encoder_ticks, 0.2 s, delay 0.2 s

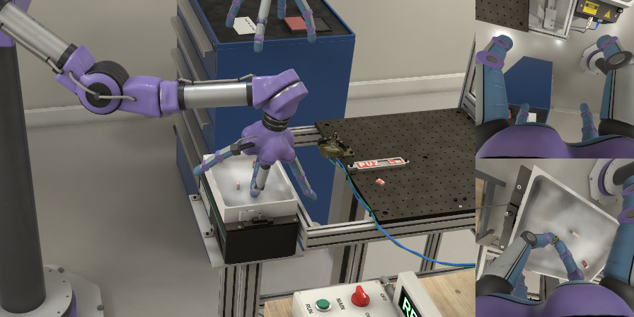R joints 49 13 49 63 -140 -38, 681 -404 31, -17 2 -98, 11 99 0, 5, tips 0 -12 179, 140 0 162, 0 13 179, -137 0 165. L joints 76 -23 33 118 143 -147, 737 -31 270, 0 0 -100, -37 -93 0, 195, tips 0 110 179, 110 0 179, 0 -110 179, -110 0 179. Camera 494 -1884 1105, 8 83 -55, 100 -6 5
2604,2200,2610,2764,450,1616,5,0,-12,179,140,0,162,0,13,179,-137,0,165,2917,1781,2425,3389,3679,373,195,0,110,179,110,0,179,0,-110,179,-110,0,179

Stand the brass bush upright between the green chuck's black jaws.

2599,2189,2621,2737,447,1489,0,0,-11,178,140,0,162,0,10,177,-143,0,160,2917,1781,2424,3390,3678,373,195,0,110,179,110,0,179,0,-110,179,-110,0,179
